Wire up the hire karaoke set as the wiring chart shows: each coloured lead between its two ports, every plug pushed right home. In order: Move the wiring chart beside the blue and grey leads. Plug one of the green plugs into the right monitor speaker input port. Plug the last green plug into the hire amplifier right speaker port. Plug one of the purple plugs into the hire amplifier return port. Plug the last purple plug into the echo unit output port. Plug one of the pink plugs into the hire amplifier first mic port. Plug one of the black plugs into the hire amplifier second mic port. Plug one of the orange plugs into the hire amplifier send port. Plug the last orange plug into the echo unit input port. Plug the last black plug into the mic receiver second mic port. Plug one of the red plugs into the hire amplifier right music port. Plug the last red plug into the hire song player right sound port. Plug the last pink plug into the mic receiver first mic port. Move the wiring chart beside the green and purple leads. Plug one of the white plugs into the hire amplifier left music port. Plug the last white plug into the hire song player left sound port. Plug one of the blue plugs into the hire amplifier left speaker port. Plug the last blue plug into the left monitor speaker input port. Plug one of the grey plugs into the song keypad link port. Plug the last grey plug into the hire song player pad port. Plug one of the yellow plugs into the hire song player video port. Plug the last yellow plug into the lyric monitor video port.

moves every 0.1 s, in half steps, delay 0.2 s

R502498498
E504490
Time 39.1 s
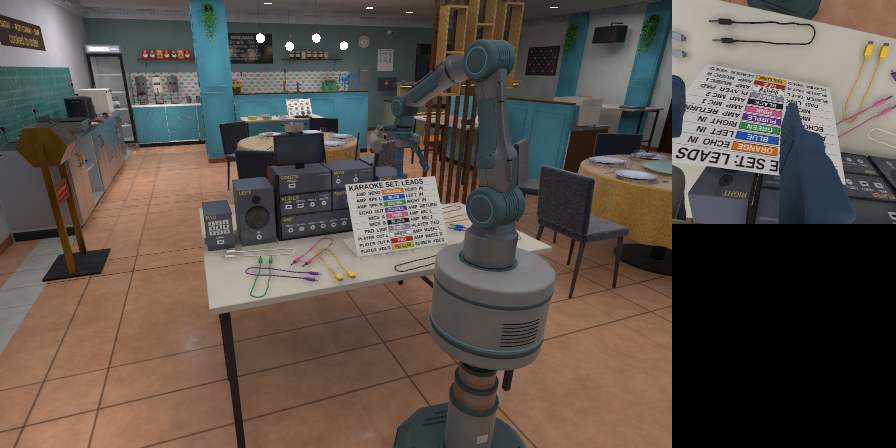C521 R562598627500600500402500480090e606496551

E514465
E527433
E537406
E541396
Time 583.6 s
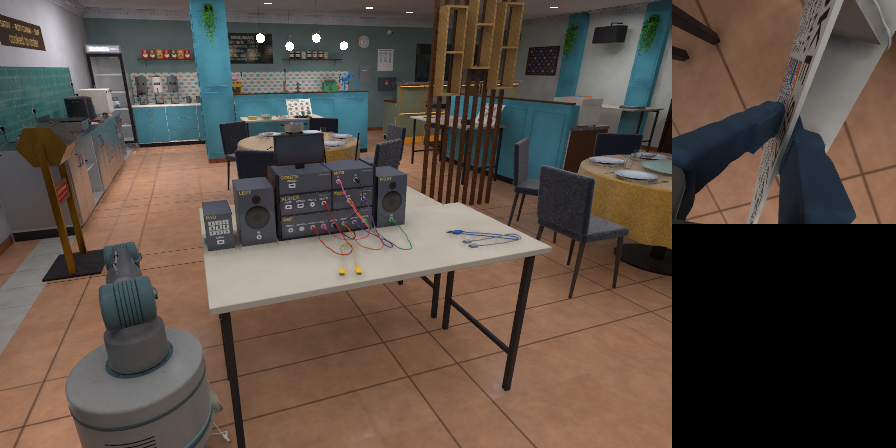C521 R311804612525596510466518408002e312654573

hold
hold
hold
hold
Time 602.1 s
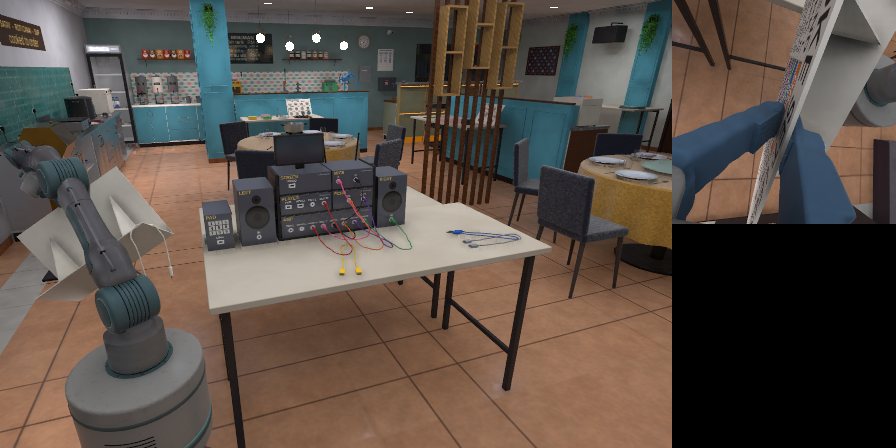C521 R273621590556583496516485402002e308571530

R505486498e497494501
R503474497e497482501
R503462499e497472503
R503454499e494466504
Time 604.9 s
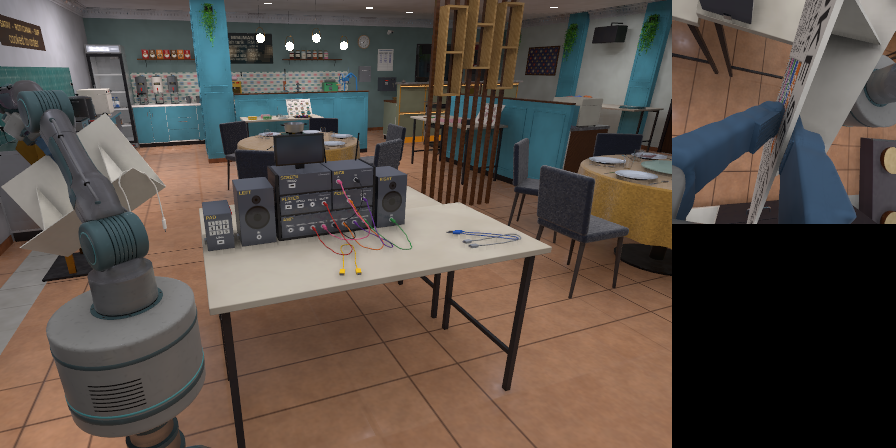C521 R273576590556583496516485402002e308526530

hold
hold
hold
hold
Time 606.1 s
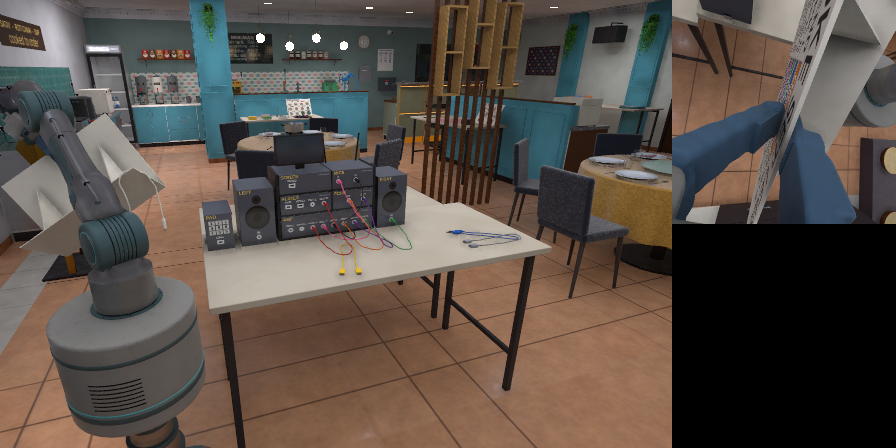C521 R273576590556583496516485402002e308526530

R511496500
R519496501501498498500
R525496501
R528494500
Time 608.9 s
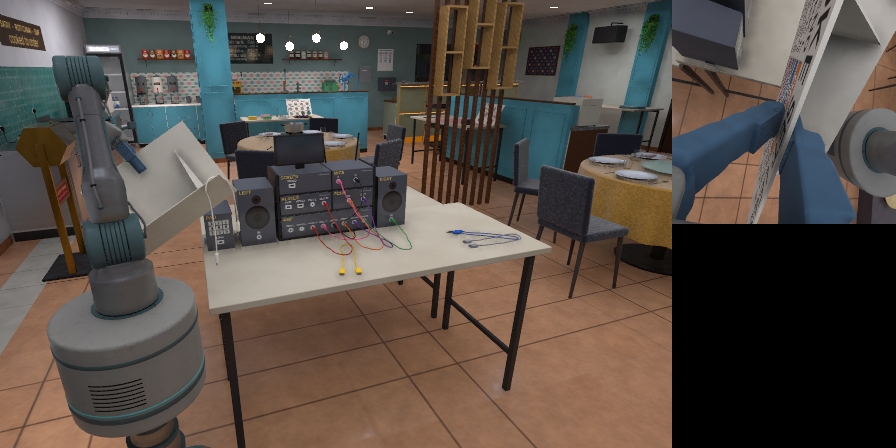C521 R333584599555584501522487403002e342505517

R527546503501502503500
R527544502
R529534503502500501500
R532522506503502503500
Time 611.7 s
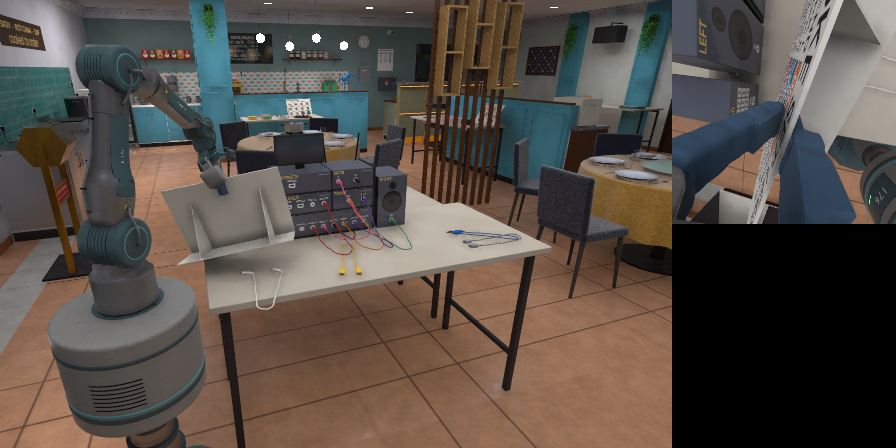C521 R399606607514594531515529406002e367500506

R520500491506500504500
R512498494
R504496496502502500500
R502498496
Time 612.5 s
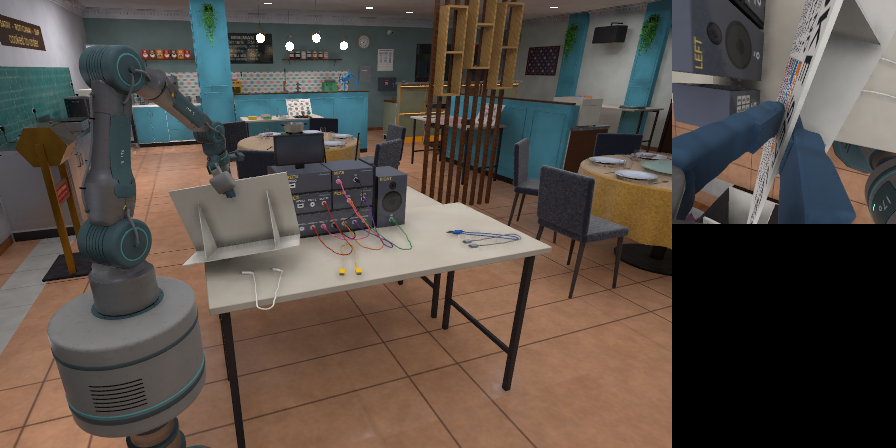C521 R405608605510593536512535407002e369500505

R496496498
hold
R498492498
R498484498e500488502
R498470498e500474502
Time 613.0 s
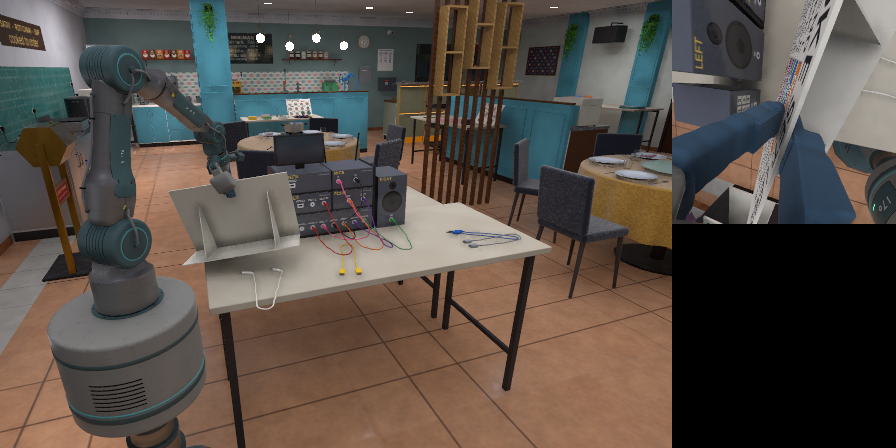C521 R405608605510593536512535407002e369500505

R500456498e500462502
R500448496e500458498
R500444496e500456498
R498446496e500456498
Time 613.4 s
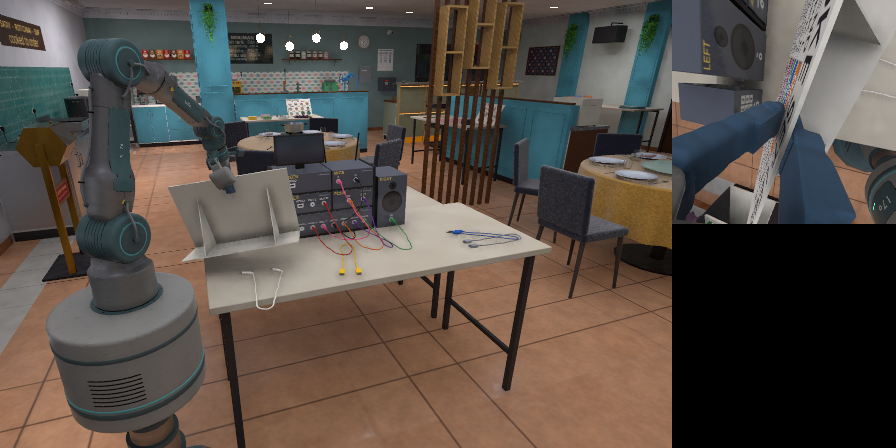C521 R405603606510593536512534407002e369496505

R498450498e500456502
R498450498e500456502
R498450498e500456502
R498452496e500456502
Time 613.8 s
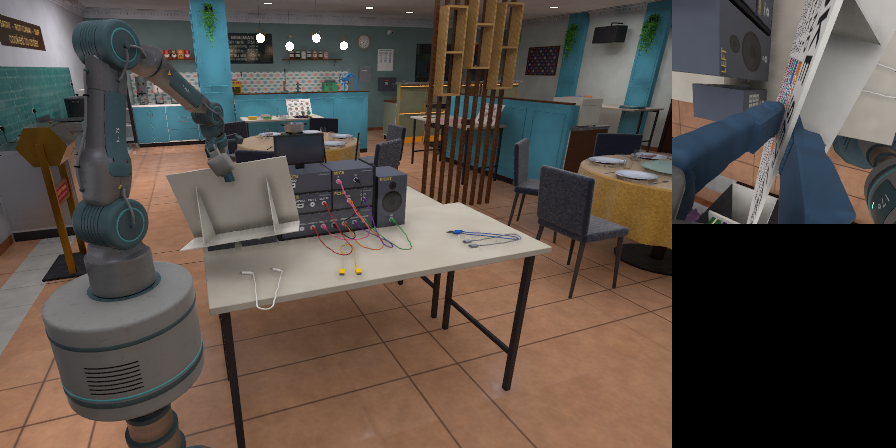C521 R405592605510593536512534407002e369486504

R498452496e500456502
R498454496e500456504
R498452498e500456504
R498452498e500456502
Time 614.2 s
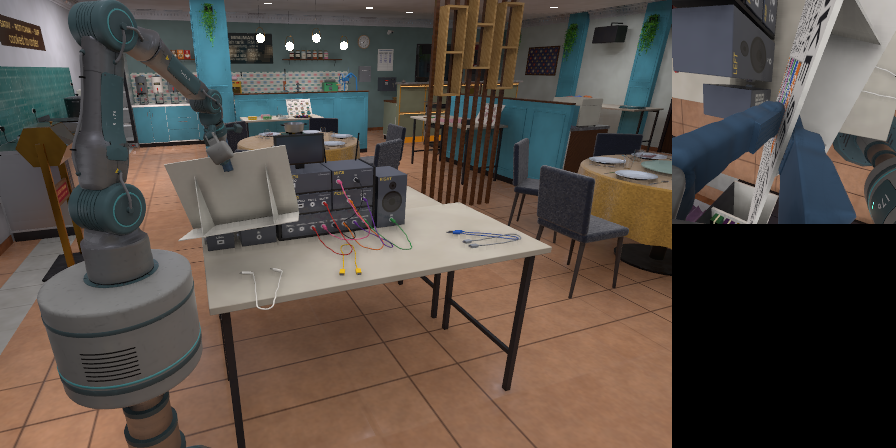C521 R405583605510593536512534407002e369477504

R498452498e500458502
R498460496e502458504
R500470496e502464508
hold
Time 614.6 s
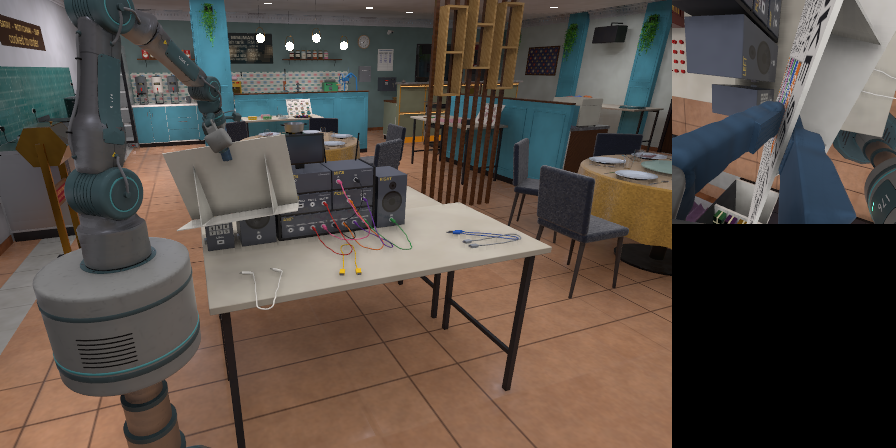C521 R405574606510593536512534407002e369468504

hold
hold
hold
hold
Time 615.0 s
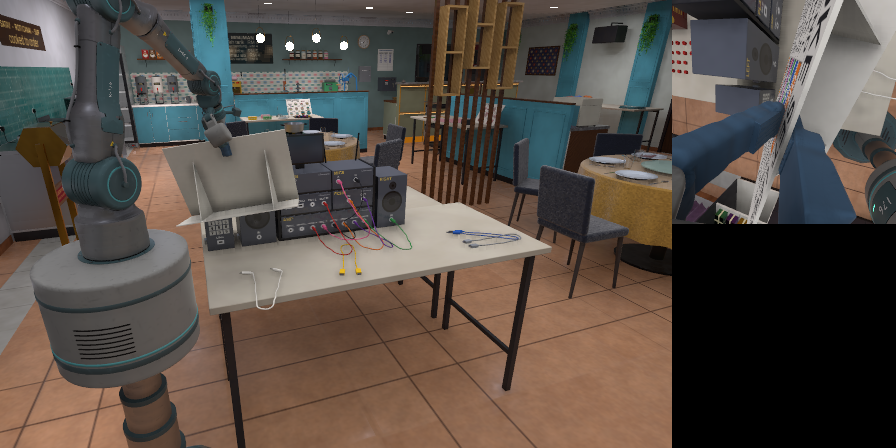C521 R405571606510593536512534407002e369463505

R484486493504508502500
R469474488506516502500
R456462481508524503500
R449456478511530505500
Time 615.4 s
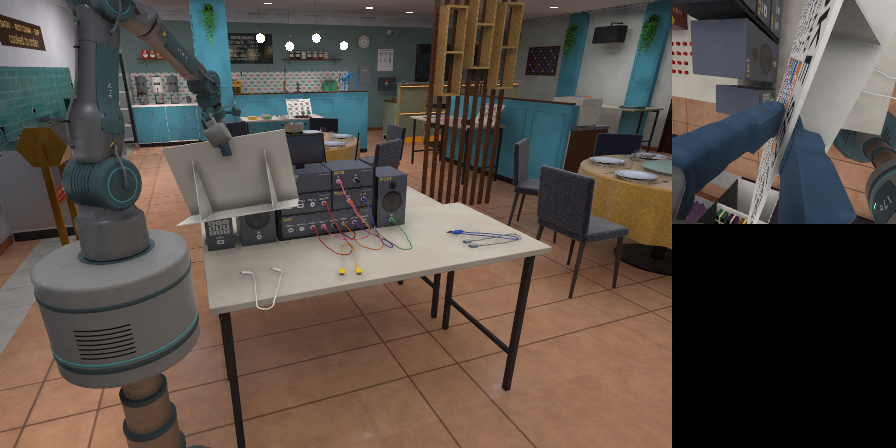C521 R404570605510593536510535407002e368463504

R445458479511534506500
R446460481512534507500
R446460482513534506500
R447456481511534506500
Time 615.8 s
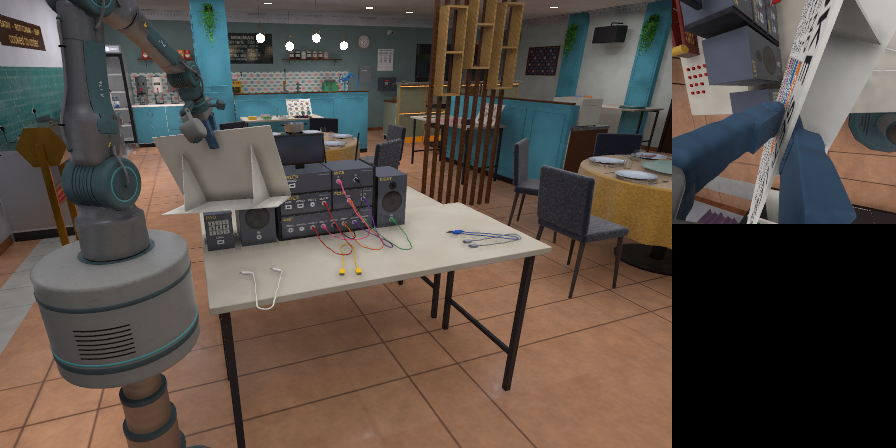C521 R395562602516590540489542410002e363461494

R444456483512534505500
R440460485511534507500
R434472490509534506500
R428482494507534505500
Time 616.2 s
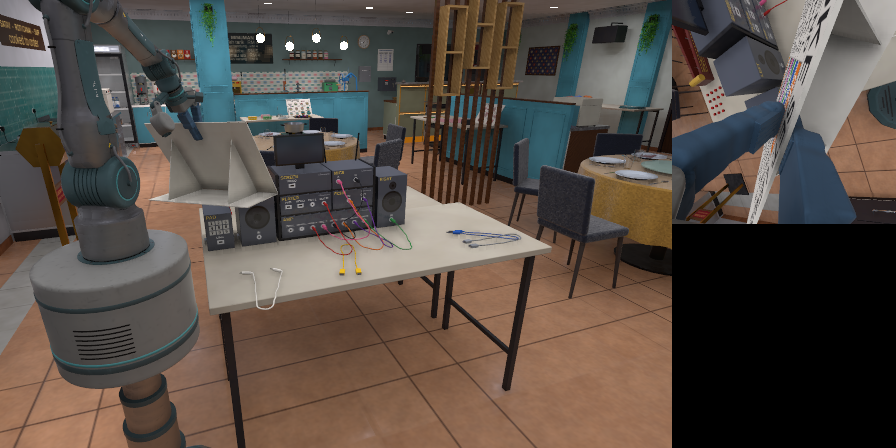C521 R383554598524588542465548420002e361460484

R421494506504536502500
R415502511501536501500
R413506512500536503500
R414504508502534504500
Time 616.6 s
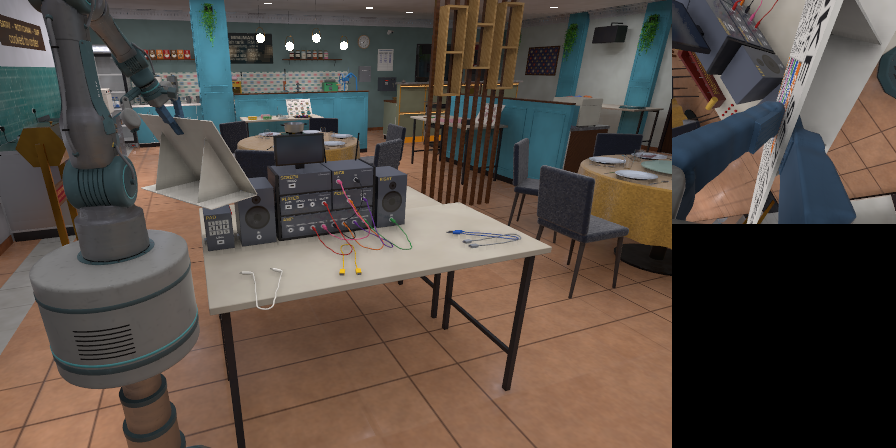C521 R369550597533586538444551434002e361461485

R415502505502534501500
R414502505502536501500
R414502508501536503500
R418502509501536503500
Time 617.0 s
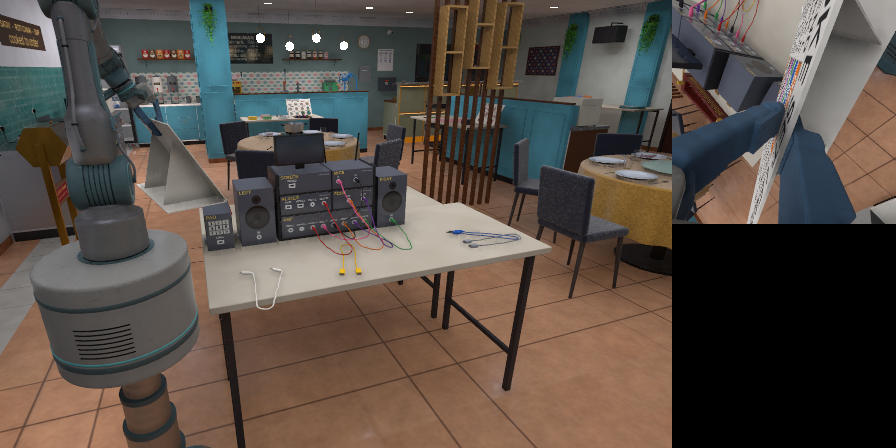C521 R351552600542586528429551452002e355462499

R427502509502536501500
R436506505500536500500
R451508502500536500500
R466508498502536500500
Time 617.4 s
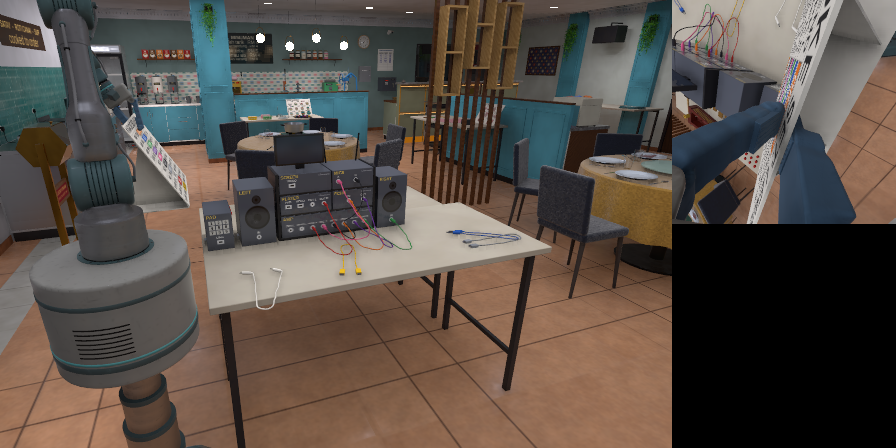C521 R333552602548586516418551474002e345466513

R478506494502536502500
R485506491500536502500
R486508490500536500500
R486508491500536498500
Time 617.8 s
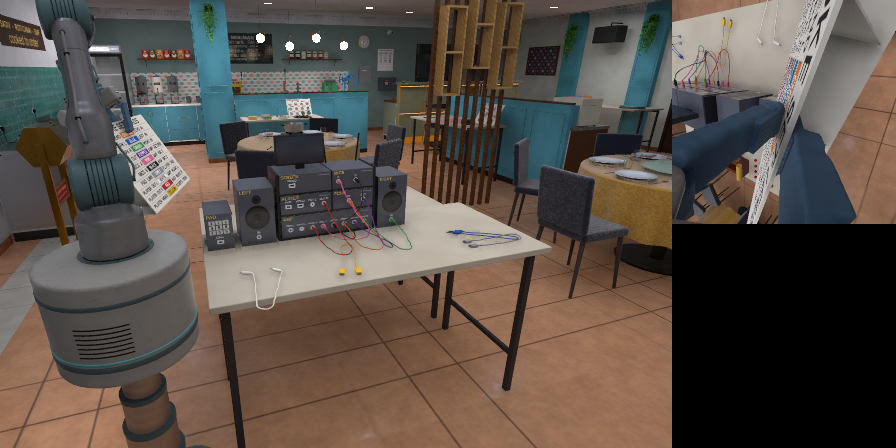C521 R324555602550586502414550497002e338471522

R485508492502536499500
R486508492502536499500
R487508490500536500500
R487506489500536500500
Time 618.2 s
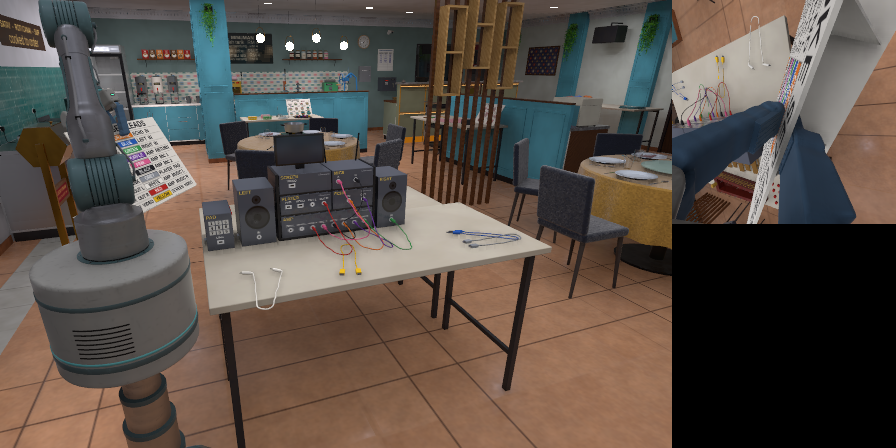C521 R320557601549587488416550521002e335475529

R489508486500536500500
R493510480500536500500
R506514469499536498500
R516514459499536499500
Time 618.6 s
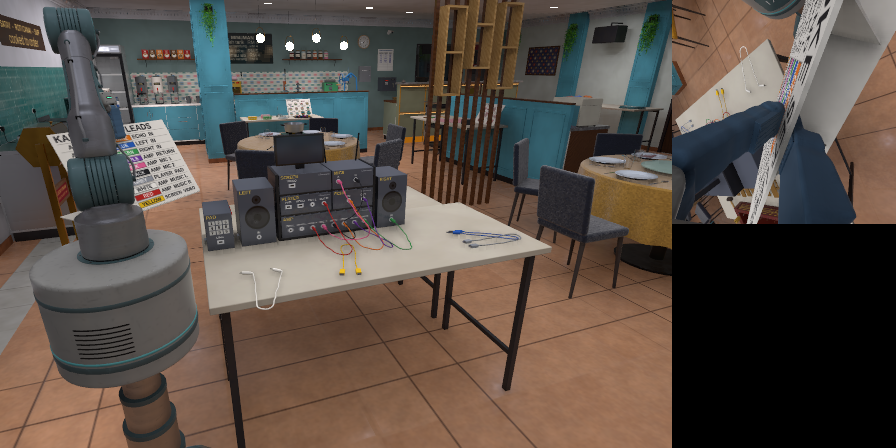C521 R317559599543587476425550543002e333478534

R526516448500536500500
R530518439500536500500
R532520435500536500500
R531520432498536499500
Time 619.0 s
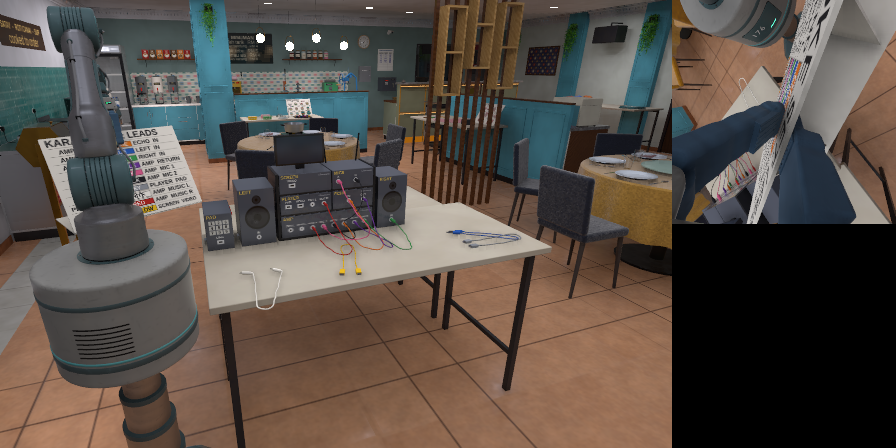C521 R319563591535587465439550562002e337476533

R533520434498536499500
R534518438498536499500
R532516443498534499500
R528514447499528498500
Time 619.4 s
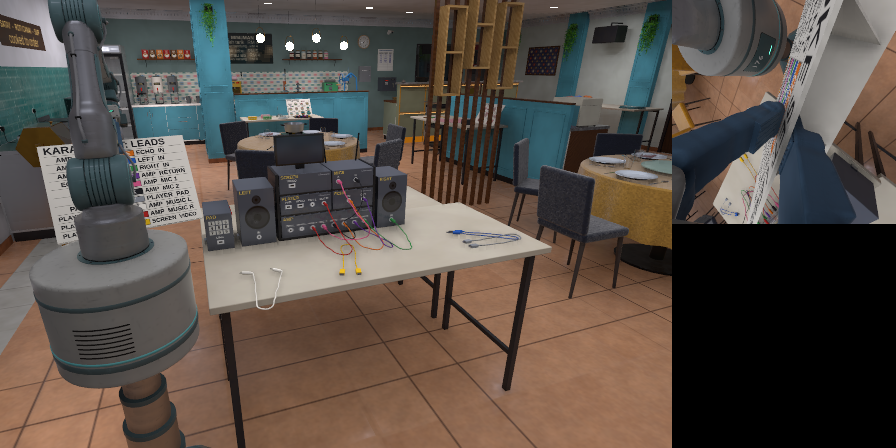C521 R326569577524587456458550576002e343471526

R520512459500520498500
R512506471500514500500
R506502485
hold
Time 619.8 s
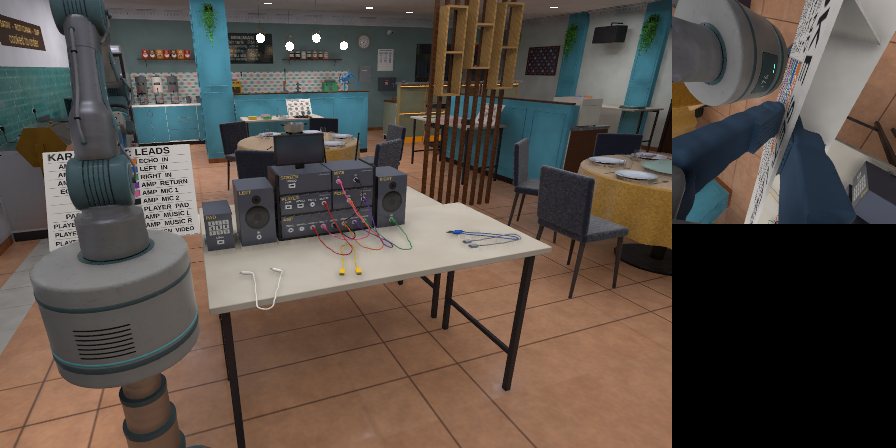C521 R331572567515587452476550583002e348468520

R500496498498500498500
hold
hold
R502496496
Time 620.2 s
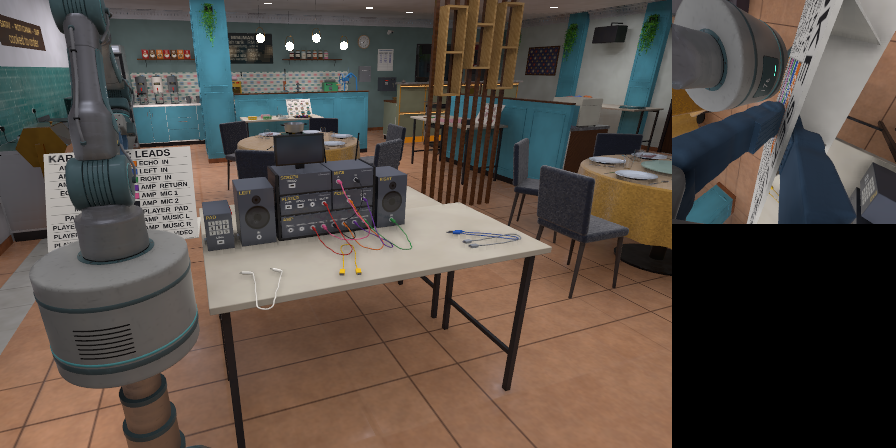C521 R332573565513587452478550584002e349468519

hold
B498498500
B490490500
B479480500
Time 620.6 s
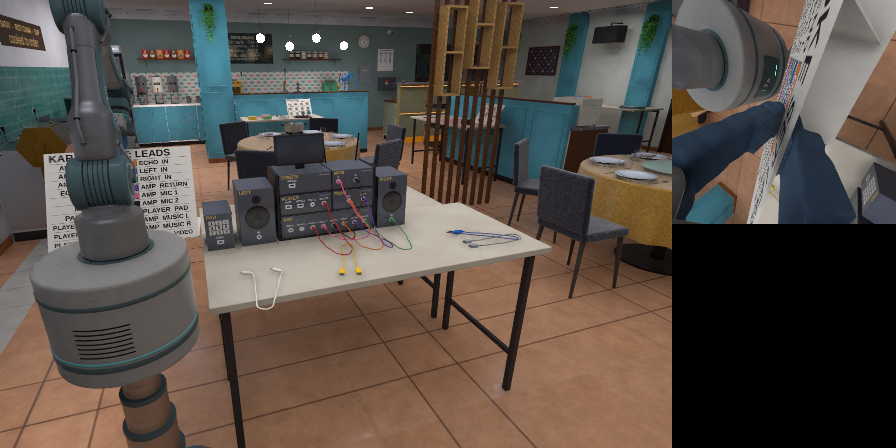C521 R332573565513586452479550584002e349467519

B469470499
B462463499
B457459499
B457459499
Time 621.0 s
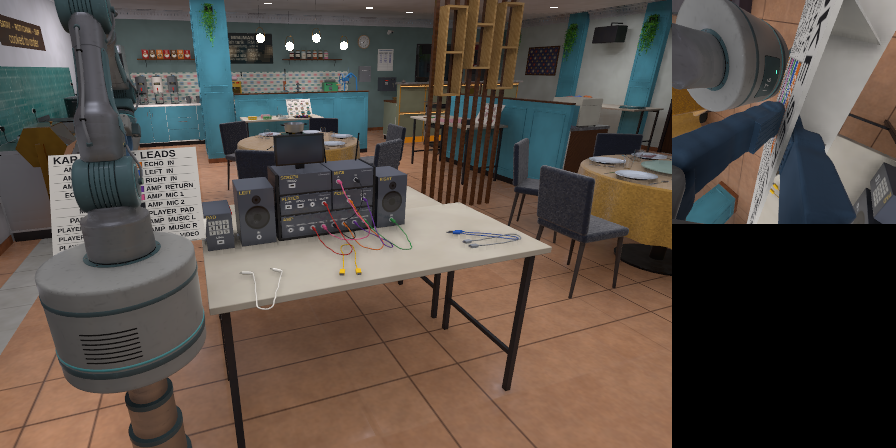C521 R340573559514586451479550584002e358467513

B460462499
B466467500
B475476500
B486486500
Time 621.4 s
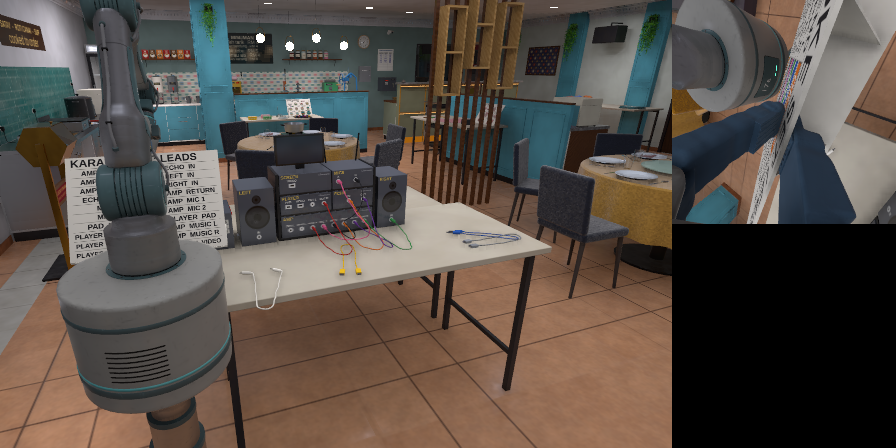C521 R361573545513587452479550584002e378467500

hold
R494498502498500500500 B500495500
B502491499
B502485499
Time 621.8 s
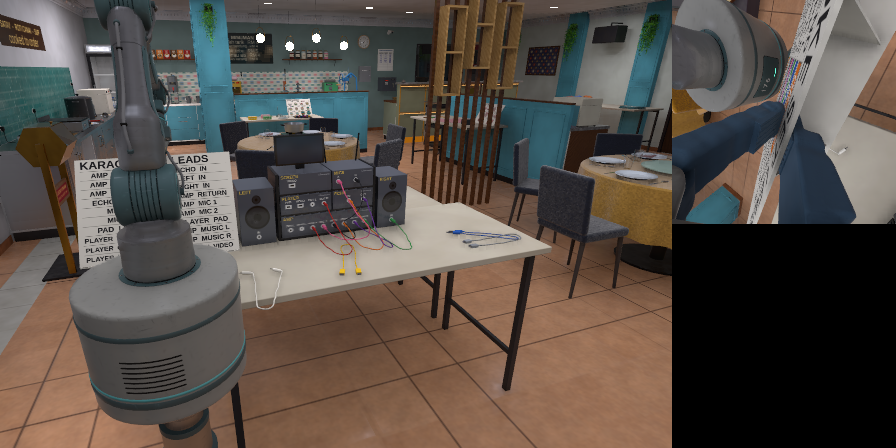C521 R370573539513586452479550584002e386468494

R508494495 B503479500
B504473500
B504469500
B504464500
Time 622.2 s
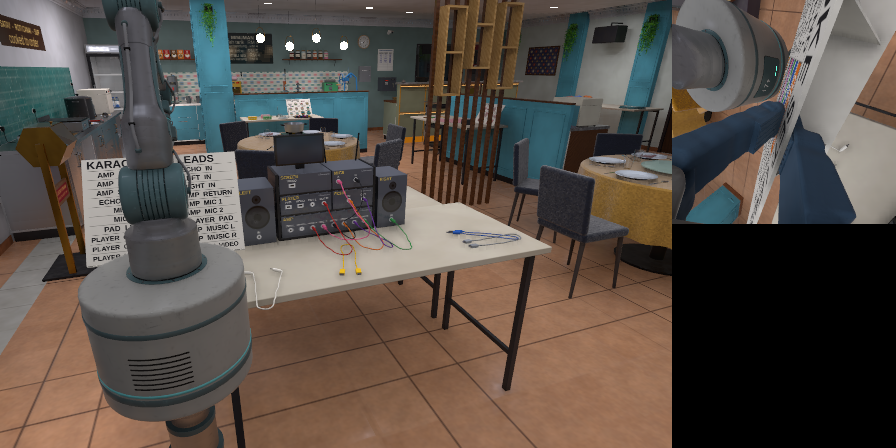C521 R375573542513586451479551584002e392468496

B505459499
B506454499
B507450499
B507446500
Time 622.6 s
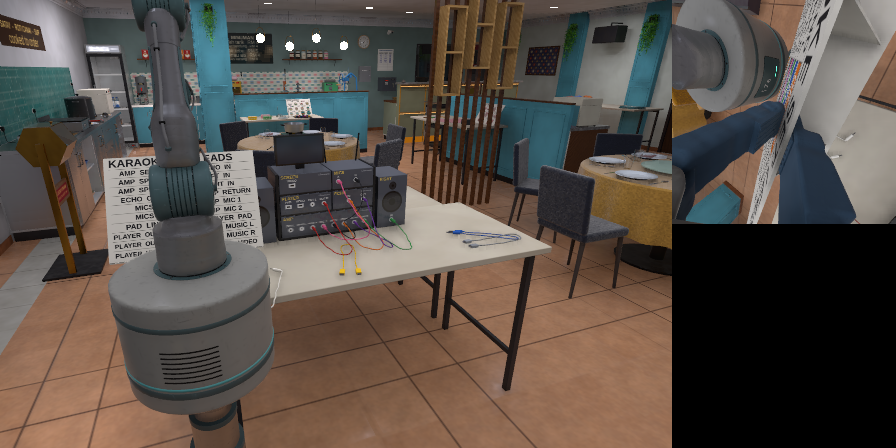C521 R389573546513586451479551584002e406468501

B507442499
B508439499
B508436499
B508433499
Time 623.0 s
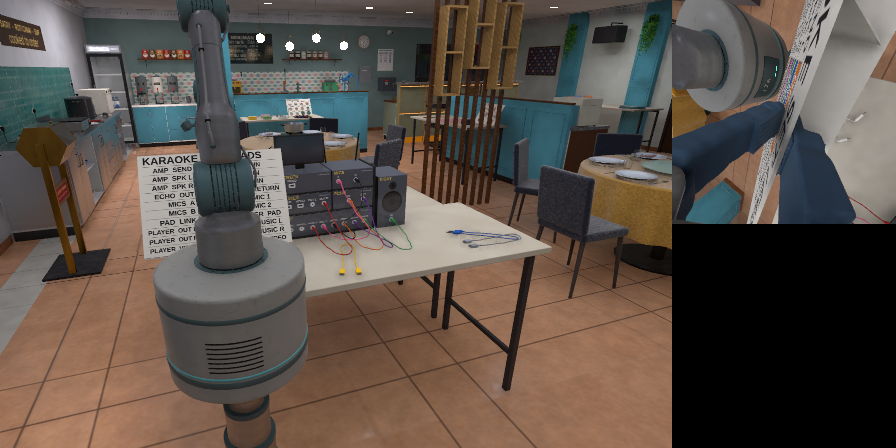C521 R410573554513586451479551584002e427468508

B509430499
B509428499
B509426499
B509425499
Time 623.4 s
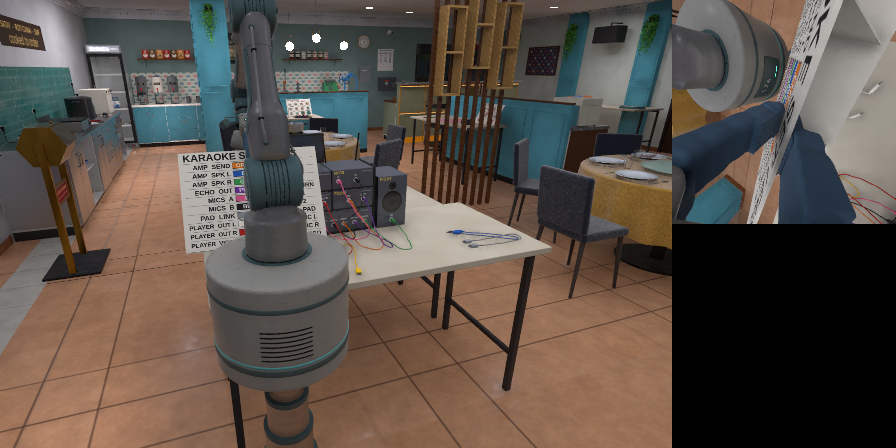C521 R437573562513586451479551584002e454468517

B510424499
B510424499
B510423499
B510423499
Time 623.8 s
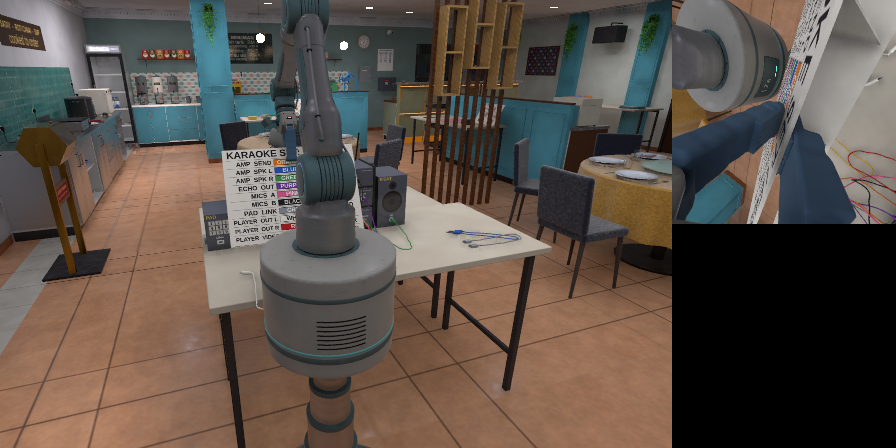C521 R468573572512586451480551584002e485468527

B510424499
B509426499
B509427499
B509428499
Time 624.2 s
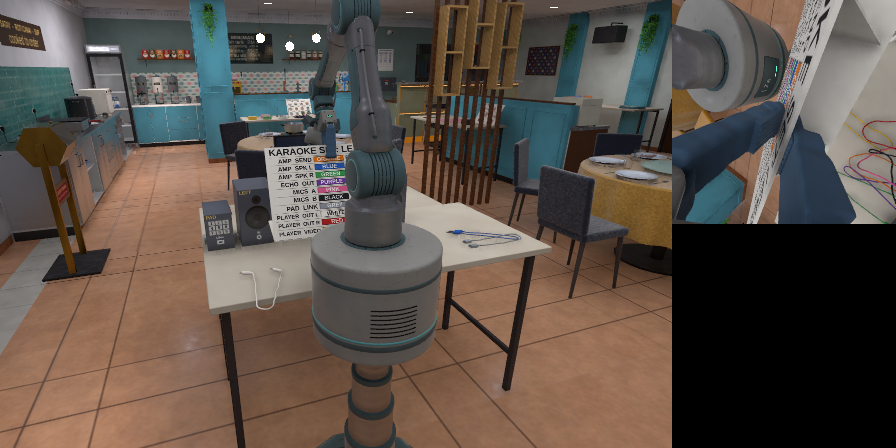C521 R499573582512586451480551584002e516468537

B509430499
B508433500
B508436500
B508439499
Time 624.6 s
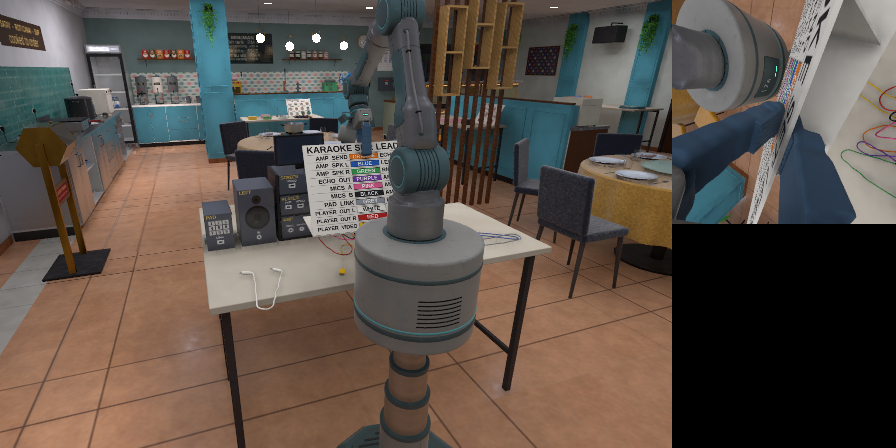C521 R529573592512586451480551584002e545468546

B507443499
B507447499
B506451499
B506455499
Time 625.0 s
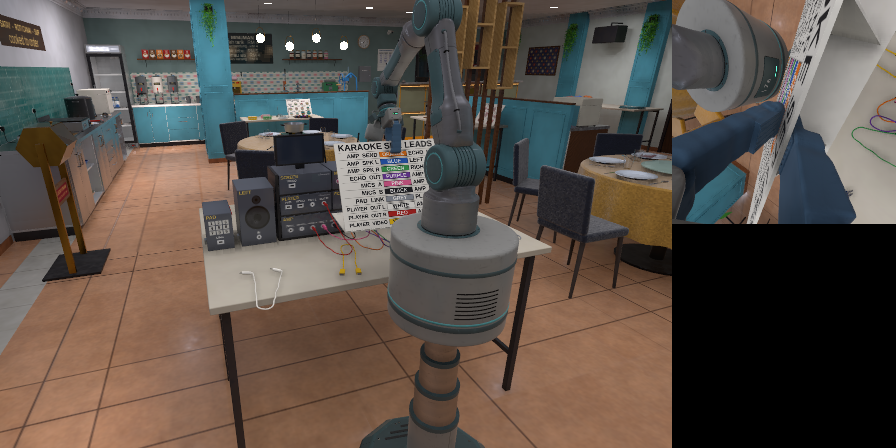C521 R554573600512586451480551584002e570468554

B505459500
B505464500
B504469500
B503474500
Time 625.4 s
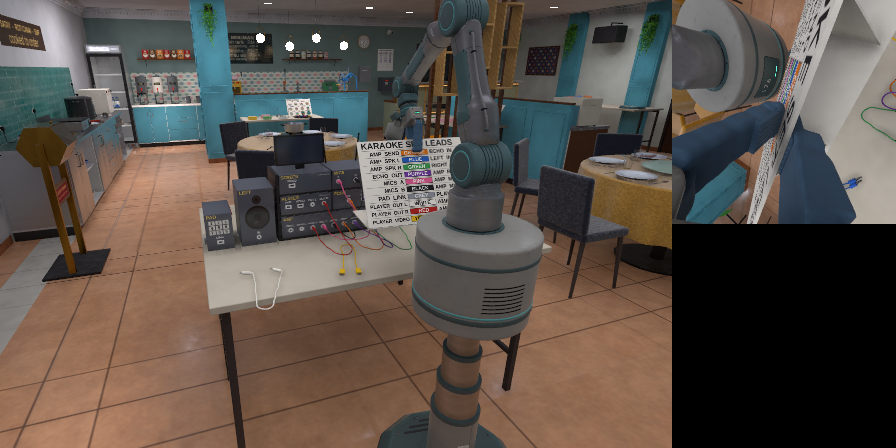C521 R573573605512586451480551584002e589468560

B502479500
B502485499
B502491499
hold
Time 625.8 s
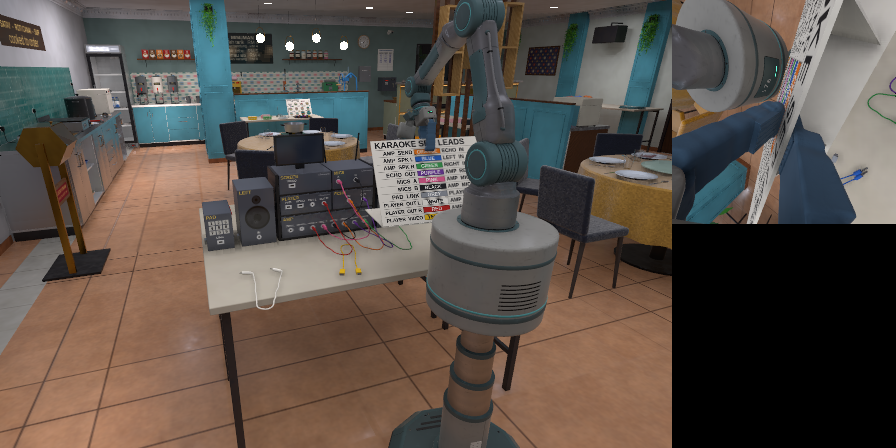C521 R584573609512586451480551584002e600468563

hold
hold
hold
hold
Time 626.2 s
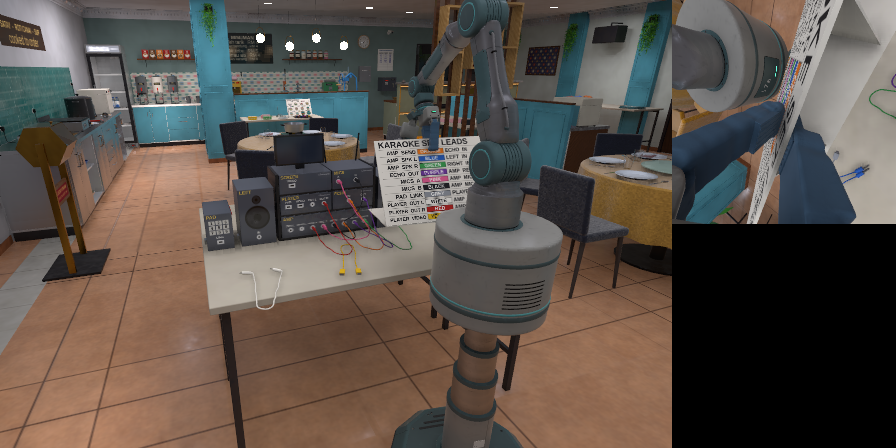C521 R586573610512586451481551584002e602468564

E499500
E484500
E458500
E432500
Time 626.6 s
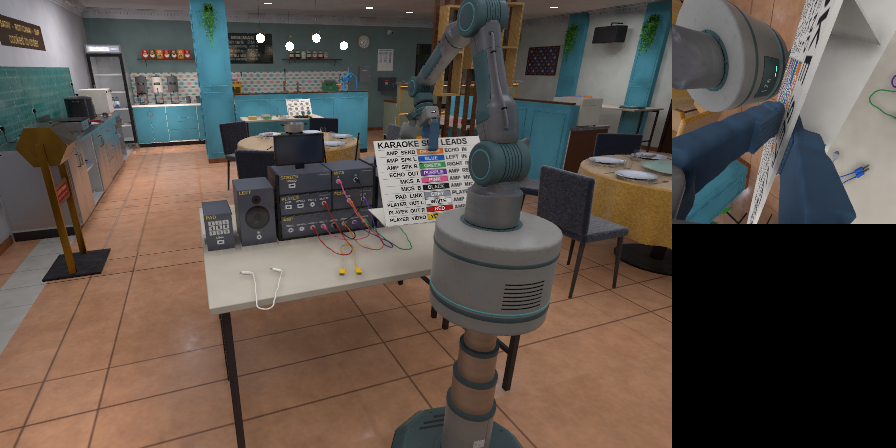C521 R586573610512586451481551584002e602468564

E423500
E438500
hold
hold
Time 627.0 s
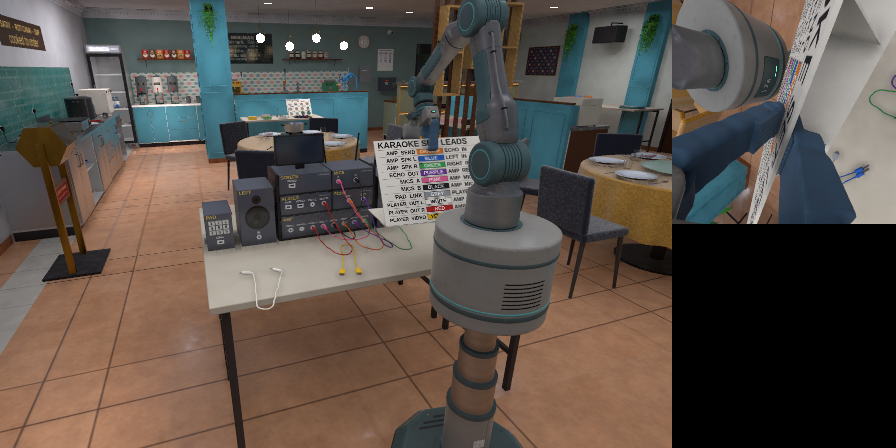C521 R586573610512586451481551584002e602468564

hold
hold
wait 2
R500500498
R502512500
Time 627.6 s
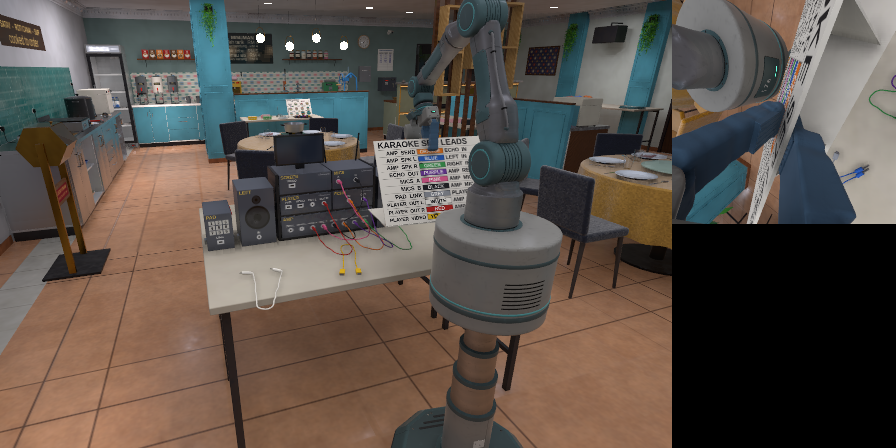C521 R586573610512586451481551584002e602468564

R503528503
R504548507
R504564507498500500500
R504570507
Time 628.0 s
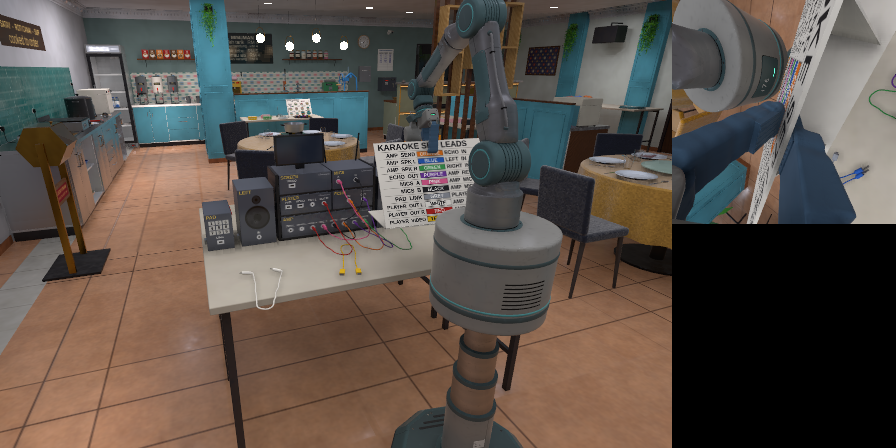C521 R586576610512586451480551584002e601468566

R507570506
R504568507
R502568509
R500568510498498500500
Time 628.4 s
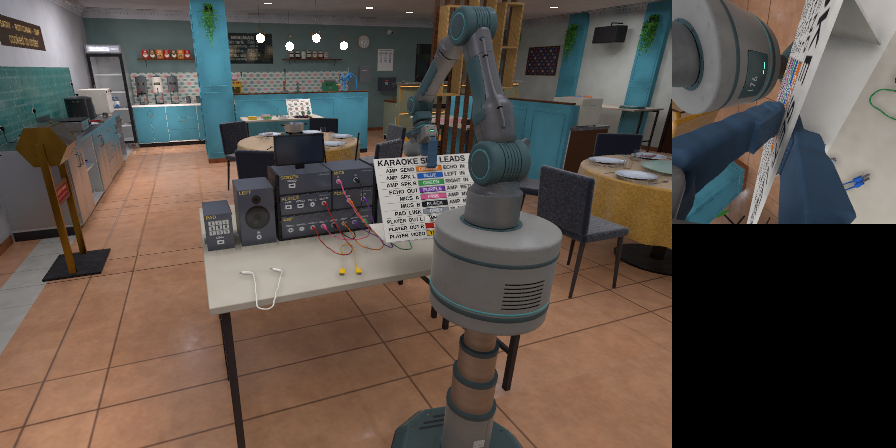C521 R587591612512586450481551584002e599473575

R500570510
R500572510
R500572508
R500562508
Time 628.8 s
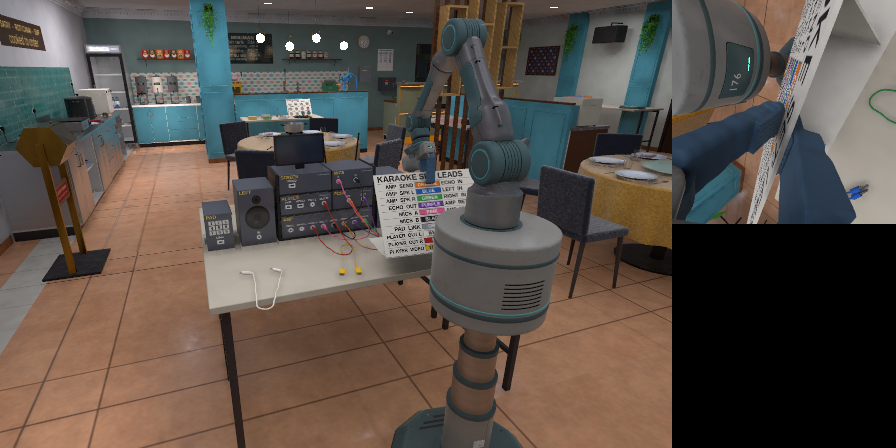C521 R587607615512585450480552583002e596480586

R501552506
R499536504
R498524500
R498510500
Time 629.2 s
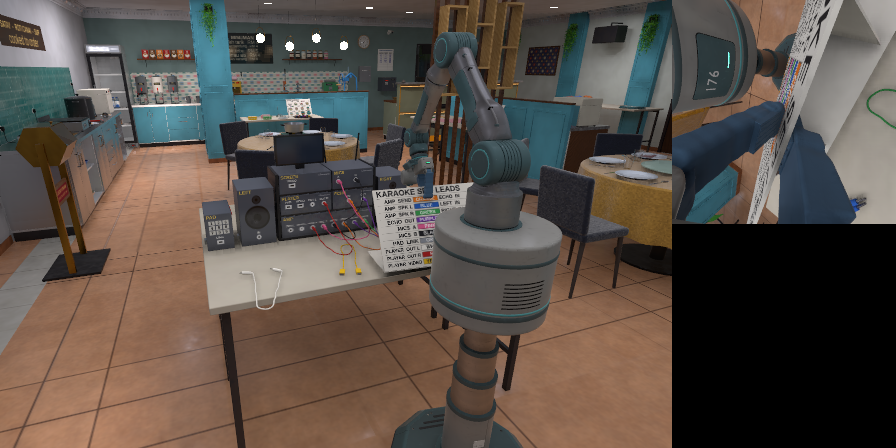C521 R586621617512586450480552583002e594488595

hold
hold
hold
R498496510
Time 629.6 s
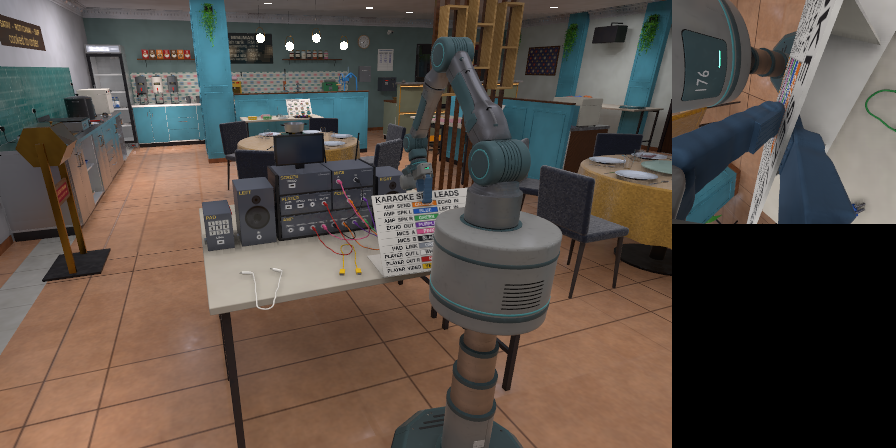C521 R586625617512586450480552583002e593491598

R495496521
R494496525
R494496523
R492496523
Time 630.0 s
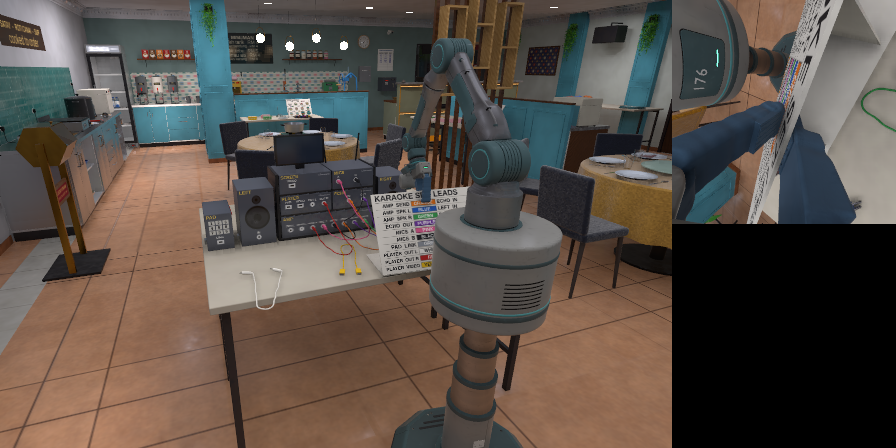C521 R585625620512586450480552583002e593492599

R490496524
R490496526
R491496527
R493496527
